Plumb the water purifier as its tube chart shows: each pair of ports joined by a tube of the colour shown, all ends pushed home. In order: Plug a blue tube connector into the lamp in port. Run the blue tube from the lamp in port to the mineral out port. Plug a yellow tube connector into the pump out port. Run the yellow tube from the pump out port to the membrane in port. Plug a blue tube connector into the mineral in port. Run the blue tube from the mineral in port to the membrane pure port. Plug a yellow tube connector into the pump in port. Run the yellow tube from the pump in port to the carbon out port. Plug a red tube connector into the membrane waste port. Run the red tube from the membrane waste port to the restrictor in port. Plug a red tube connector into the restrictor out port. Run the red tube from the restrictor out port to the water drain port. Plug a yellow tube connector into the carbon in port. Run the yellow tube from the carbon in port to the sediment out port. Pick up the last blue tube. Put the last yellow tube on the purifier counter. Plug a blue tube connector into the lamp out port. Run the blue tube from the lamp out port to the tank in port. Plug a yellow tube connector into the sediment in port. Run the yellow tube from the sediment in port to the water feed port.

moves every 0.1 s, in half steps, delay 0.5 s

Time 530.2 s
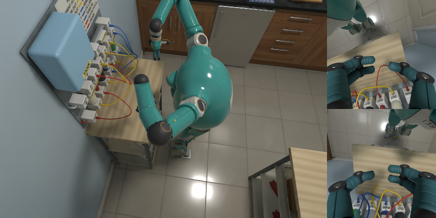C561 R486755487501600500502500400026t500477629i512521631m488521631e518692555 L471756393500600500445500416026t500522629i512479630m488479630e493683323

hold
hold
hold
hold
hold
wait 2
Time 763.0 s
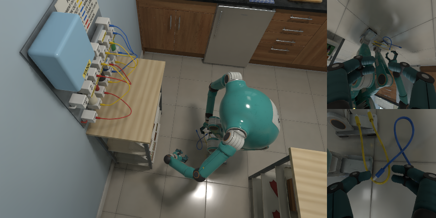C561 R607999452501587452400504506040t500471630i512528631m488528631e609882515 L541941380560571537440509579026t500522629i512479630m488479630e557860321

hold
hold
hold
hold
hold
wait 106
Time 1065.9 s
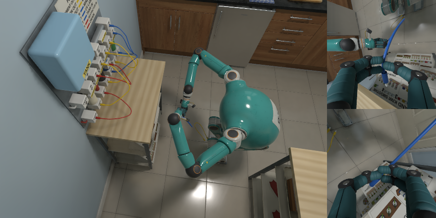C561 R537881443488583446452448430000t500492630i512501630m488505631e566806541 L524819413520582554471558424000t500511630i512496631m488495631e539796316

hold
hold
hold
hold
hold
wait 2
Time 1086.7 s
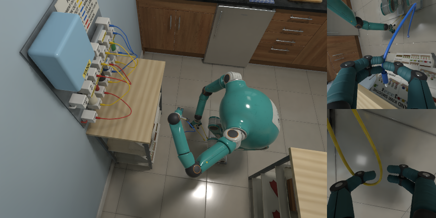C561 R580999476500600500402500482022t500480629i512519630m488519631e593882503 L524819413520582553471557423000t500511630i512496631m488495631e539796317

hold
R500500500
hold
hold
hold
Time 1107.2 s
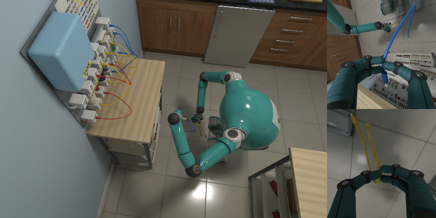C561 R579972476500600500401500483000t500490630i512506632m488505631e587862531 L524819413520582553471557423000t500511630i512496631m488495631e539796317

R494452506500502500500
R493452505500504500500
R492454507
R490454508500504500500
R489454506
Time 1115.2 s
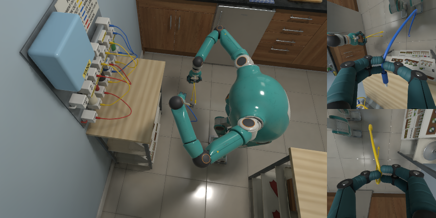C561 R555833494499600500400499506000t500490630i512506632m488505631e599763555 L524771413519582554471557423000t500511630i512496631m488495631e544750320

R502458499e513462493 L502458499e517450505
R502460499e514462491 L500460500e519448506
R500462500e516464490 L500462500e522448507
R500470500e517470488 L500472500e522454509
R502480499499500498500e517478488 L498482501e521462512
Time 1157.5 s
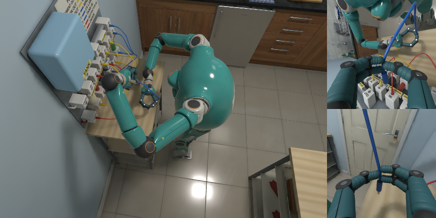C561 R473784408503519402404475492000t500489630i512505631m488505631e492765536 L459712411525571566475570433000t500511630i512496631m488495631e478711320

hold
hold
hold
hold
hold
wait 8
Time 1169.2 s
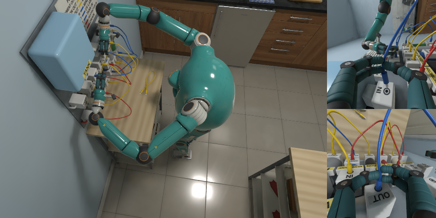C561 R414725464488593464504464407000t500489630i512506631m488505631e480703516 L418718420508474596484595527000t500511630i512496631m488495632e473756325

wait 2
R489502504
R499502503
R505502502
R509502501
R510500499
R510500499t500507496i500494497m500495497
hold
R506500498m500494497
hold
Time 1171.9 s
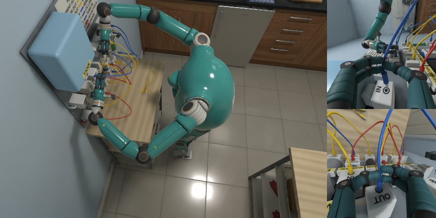C561 R415726464488592464503464407000t500489630i512506631m488505631e481704518 L417718420507474596485595527000t500511630i512496631m488495632e473756325

Rt500493500i500511500m500512500
Rt500493500i500510500m500511500
Rt500496500i500506500m500506500
Ri500502500m500502500
Rt500501500i500499500m500499500
Rt500497500i500503500m500503500
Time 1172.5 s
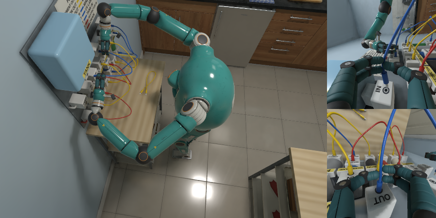C561 R415726464488593464503464407011t500485629i512513630m488512631e481704518 L417718420507474596485595527000t500511630i512496631m488495632e473756325

Ri500503500
hold
hold
hold
hold
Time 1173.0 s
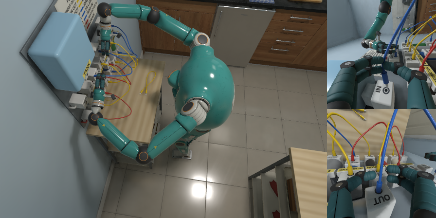C561 R415726464488592464503464407020t500481629i512518631m488518631e481704518 L417718420507474596485595527000t500511630i512496631m488495632e473756325

hold
R503488503
R507474508500498500500
R516464516502494499500
R525464523502492499500t500501500i500499500
R539470531502490499500
R551480535504490499500m500499500
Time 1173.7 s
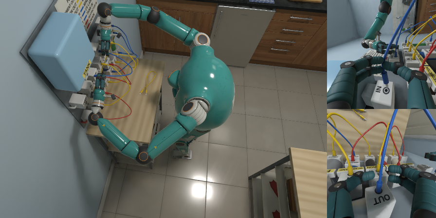C561 R416725464488592464503464407026t500478629i512521631m488521631e481704518 L417718420507474596485595527000t500511630i512496631m488495632e473756325

R555486536505488496500
R559490534505486496500
R560492532506484498500t500502499i500498499m500498499e528496543
R562494531506482498500t500499500i500499500m500499500e532488542
R562498527506478498500t500502499i500498499m500498499e535486539
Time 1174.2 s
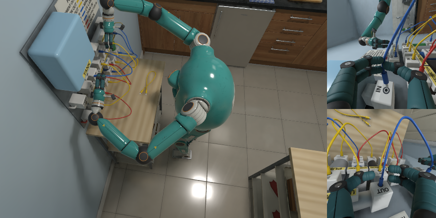C561 R425716471491593465510466407025t500479629i512520631m488521631e485700524 L417718420507474596485595527000t500511630i512496631m488495632e473756325

R562504525508476497500t500503499i500497499m500497499e536486536
R561510523510474499500t500505498i500496498m500496498
R560518521510474499500t500499501i500501501m500501501
R560524519511474500500t500499501i500501501m500501501
R559528517511472500500t500498502e534498530
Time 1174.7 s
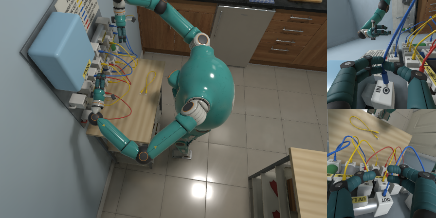C561 R442715479498595469525471408023t500479629i512519630m488519630e493699536 L417718420507474596485595527000t500511630i512496631m488495632e473756325

R558534515511472500500e538490529
R556538514511472500500
R549548512511470500500
R541546509510468503500
R533552503510468503500
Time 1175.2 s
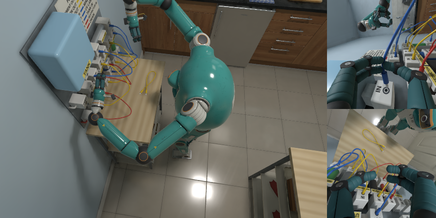C561 R459720485504598479547480414020t500481629i512518630m488518630e502698545 L417718420507474596485595527000t500511630i512496631m488495632e473756325

R523556498510470503500t500501500e503514508
R515560495508472504500
R515564495506474506500
R511570496505476507500
R509568495503478508500
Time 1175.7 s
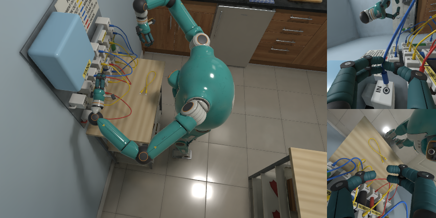C561 R472733488506599491571489430020t500481630i512518630m488518630e507701551 L418718420507474596484595527000t500511630i512496631m488495632e473756325

R509568495502480506500i500499500m500499500
R506568494504480505500e496522506
R504568494504480505500
R504568494502480506500
R504570494502480506500
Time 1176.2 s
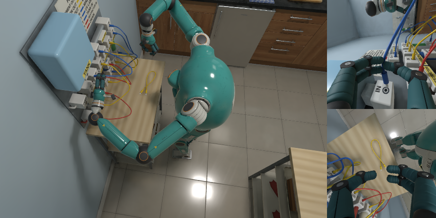C561 R475751486502600498586497449019t500482630i512518630m488518630e507708553 L417718420507474596485595527000t500511630i512496631m488495632e473756325

R505570496502480506500
R502570495502482506500
R498570494502482506500
R496568495502480506500e487532498
R494568496501482504500
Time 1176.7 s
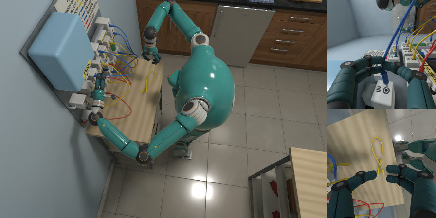C561 R476770485497600501594503466018t500482630i512517630m488517630e505716554 L417718420507474596484595527000t500511630i512496631m488495632e473755325

R488568496499484503500
R483564495499484504500
R480566498501486502500
R478562499500488500500
R475552500500490500500
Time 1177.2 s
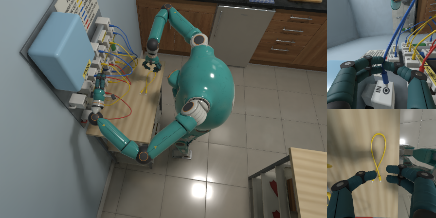C561 R476790484493600502598507484018t500482630i512517630m488517630e502726554 L417719420507474596485595527000t500511630i512496631m488495632e472756324

R473542501500492500500
R477530502
R483518500500498500500
hold
R498502501
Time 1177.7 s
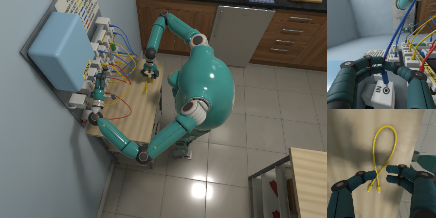C561 R470807483492600500600508497018t500482630i512517630m488517630e499736552 L417718420507474596485595527000t500511630i512496631m488495632e473756324

hold
hold
hold
L497500499
L494500500499500503500
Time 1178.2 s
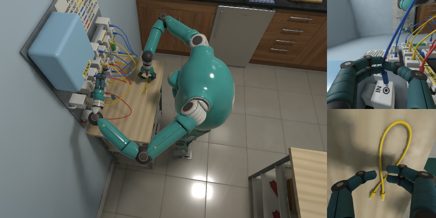C561 R466811483492600500600508499018t500482630i512517630m488517630e498739551 L418718420507474596484595527000t500511630i512496631m488495632e473756324

L491500503
L491498505499500503500
L491498505501500504500
L491498505501498504500
L491498505
L491498503499500503500
L492500503
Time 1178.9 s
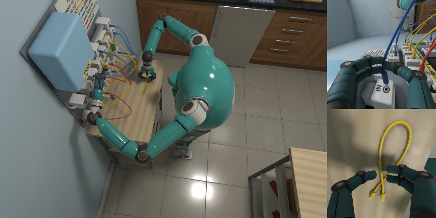C561 R466811483492600500600508499018t500482630i512517630m488517630e498739551 L416718421508475596483595526000t500511630i512496631m488495632e471755326

L492500501
L492502501
L492500501
L492500503
L494500502
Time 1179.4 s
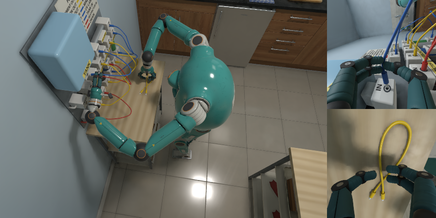C561 R466811483492600500600508499018t500482630i512517630m488517630e498739551 L413717422508475596480594527000t500511630i512496631m488495632e469755328

hold
hold
L497500499
L493500498
L489500500
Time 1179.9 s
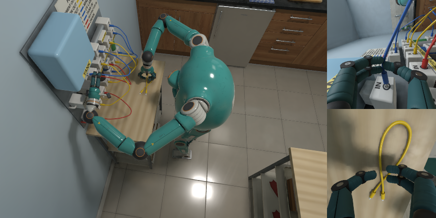C561 R466811483492600500600508499018t500482630i512517630m488517630e498739551 L411718422508475596480594527000t500511630i512496631m488495632e468754330

L487502500
L487502498
L486502496
L486504496
L484504497
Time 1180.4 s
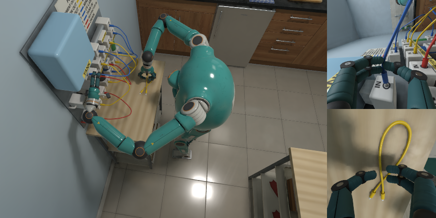C561 R466811483492600500600508499018t500482630i512517630m488517630e498739551 L411717422508475596480594527000t500511630i512496631m488495632e468754331

hold
L487502498
L485502499
L485502499
L485504499
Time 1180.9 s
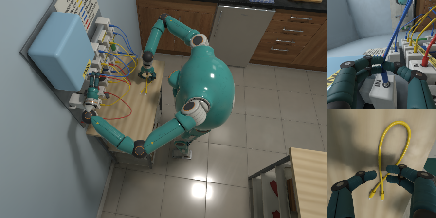C561 R467811483492600500600508499018t500482630i512517630m488517630e498739551 L409718422508475596480594527000t500511630i512496631m488495632e467754332

hold
L485504501
L483502500
L485502501
L487502500
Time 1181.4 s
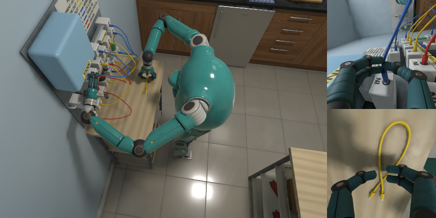C561 R467811483492600500600508499018t500482630i512517630m488517630e498739551 L409718421509475596480594527000t500511630i512496631m488495631e467754332

L485504501
hold
L484504502
hold
L482502502
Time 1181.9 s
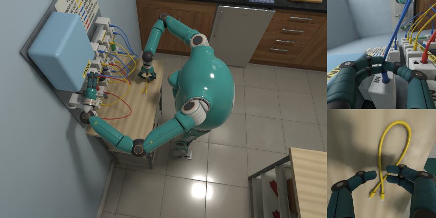C561 R467811483492600500600508499018t500482630i512517630m488517630e498739551 L408718421509475596480594527000t500511630i512496631m488495631e466753333

hold
hold
L481504500
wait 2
L487504500
L497504499
L503504497
L506502498
L508500499
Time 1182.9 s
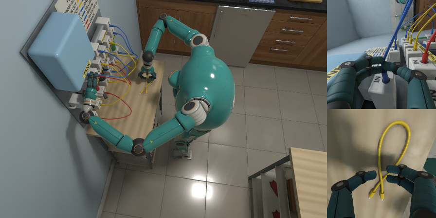C561 R467811483492600500600508499018t500482630i512517630m488517630e498739551 L407717422509475596480594527000t500510630i512496631m488495631e466753333

L510500499t500494497i500504497m500506497
hold
hold
R502500499 Lt500493496i500505497
Lm500507496
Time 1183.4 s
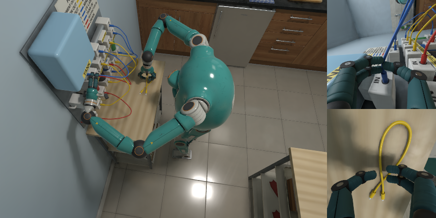C561 R466811483492600500600508499018t500482630i512517630m488517630e498739551 L409718421508475596480594526000t500510630i512496631m488495631e467754331

hold
hold
L502500499500500500500
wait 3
L502500499
hold
hold
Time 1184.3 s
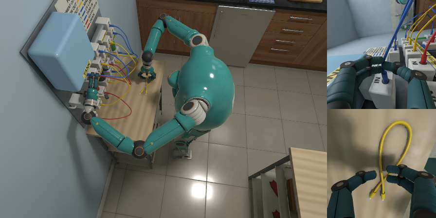C561 R466811483492600500600508499018t500482630i512517630m488517630e498739551 L409718421508475596480594526000t500511630i512496631m488495632e468754331

L502500499
Lm500506496
L504500501t500497497i500500498m500501497
L506500500t500504499i500492499m500493499
L506500500t500508499i500487499m500488499
Lt500508500i500487500m500488499
Lt500507500
Lt500503500i500496500m500496500
Li500499500
Lt500503500i500497500m500497500
hold
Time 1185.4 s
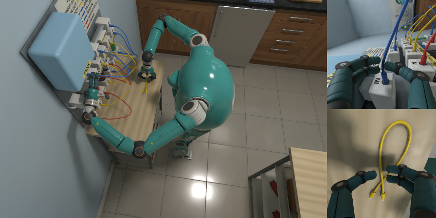C561 R466811483492600500600508499018t500482630i512517630m488517630e498739551 L410718421508475596480594526014t500517629i512486630m488486630e468754330

hold
hold
hold
hold
hold
hold
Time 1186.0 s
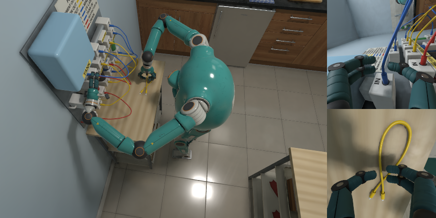C561 R466811483492600500600508499018t500482630i512517630m488517630e498739551 L410718421508475596480594526026t500522629i512479631m488480630e468754330

L502502489499500498500
L506506475499500496500
L511508460498502494500
L515512452498502494500
L520518448499502490500
L526520446498502488500
L533522448495502487500
L536524451494502483500
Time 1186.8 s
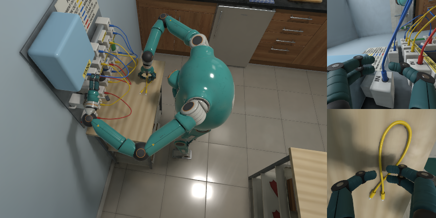C561 R466811483492600500600508499018t500482630i512517630m488517630e498739551 L411719416507475597483595526026t500522629i512479631m488479630e470754327

L537526455493504481500
L540530456493504479500
L541532460492504477500
L543532466493504473500
L542534470492506471500
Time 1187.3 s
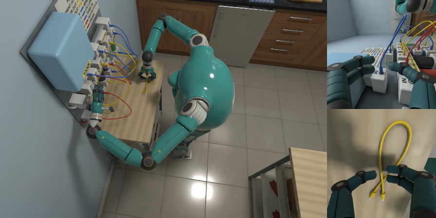C561 R466811483492600500600508499018t500482630i512517630m488517630e498739551 L418725402505478597495597522026t500522629i512479631m488479630e481754314

L539536473490506472500
L538536476490506472500
L537536478490506472500
L535536479490506472500
L536536481490506472500
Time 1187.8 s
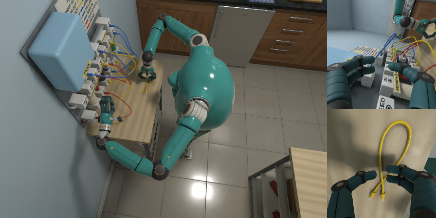C561 R466811483492600500600508499018t500482630i512517630m488517630e498739551 L429734391505485599519597514026t500522629i512479631m488479630e495749303

L536536483490506472500
L534538484490506472500
L533538486490506472500
L532536489488506472500
L529536492488506472500
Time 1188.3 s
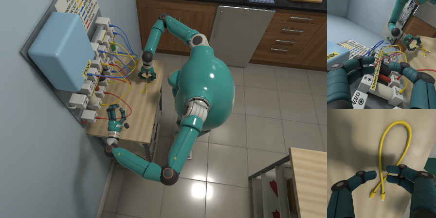C561 R466811483492600500600508499018t500482630i512517630m488517630e498739551 L440744385507493600545589503026t500522629i512479631m488479630e504742298

L528536494490506472500
L526534495490504472500
L524534496488504472500
L523534500486504473500
L524534502488504472500
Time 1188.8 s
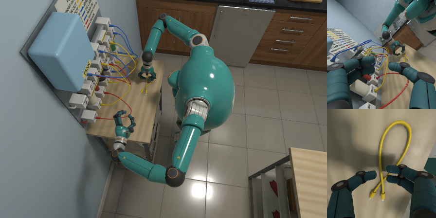C561 R466811483492600500600508499018t500482630i512517630m488517630e498739551 L449755381511501599567574492026t500522629i512479631m488479630e509735295

L522534503488504472500
L521534505488504472500
L520534508486504473500
L518532509486504473500
L516528509489504476500
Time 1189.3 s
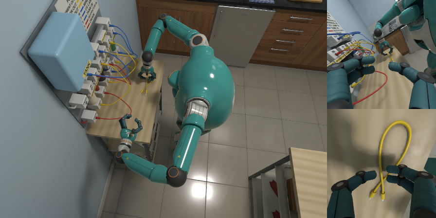C561 R466811483492600500600508499018t500482630i512517630m488517630e498739551 L456764381516509598584552482026t500522629i512479631m488479630e510733295

L514524510491504480500
L509516507493502486500
L506512506497502491500
L503506503498500494500
hold
